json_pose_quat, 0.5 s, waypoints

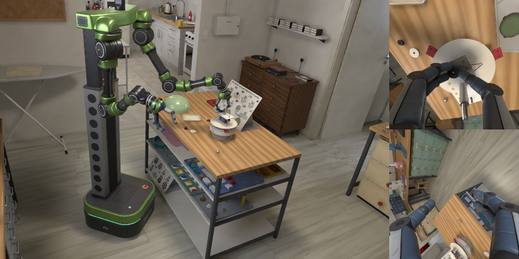R 505 -361 325, 62 -12 -78, -78 -1 -62, 72, tips 0 -45 145, 12 44 147, -12 44 147. L 669 290 184, -7 -3 -100, 94 33 -7, 14, tips 0 17 144, 12 -14 146, -12 -16 146. Base. Camera 1010 -1755 1093, -22 86 -47, 95 29 9
{"right": {"position": [0.505, -0.361, 0.325], "rotation": [0.192, -0.654, 0.678, -0.273], "gripper": 0.072, "thumb": [0.000, -0.045, 0.145], "index": [0.012, 0.044, 0.147], "middle": [-0.012, 0.044, 0.147]}, "left": {"position": [0.669, 0.290, 0.184], "rotation": [0.020, -0.577, -0.816, 0.030], "gripper": 0.014, "thumb": [0.000, 0.017, 0.144], "index": [0.012, -0.014, 0.146], "middle": [-0.012, -0.016, 0.146]}, "base": [0.000, 0.000, 0.000]}

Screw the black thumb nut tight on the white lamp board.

{"right": {"gripper": 0.073, "middle": [-0.012, 0.045, 0.147]}, "left": {"position": [0.667, 0.291, 0.184], "rotation": [0.006, -0.162, -0.986, 0.036], "gripper": 0.022, "thumb": [0.000, 0.020, 0.145], "index": [0.012, -0.017, 0.146], "middle": [-0.012, -0.019, 0.146]}}
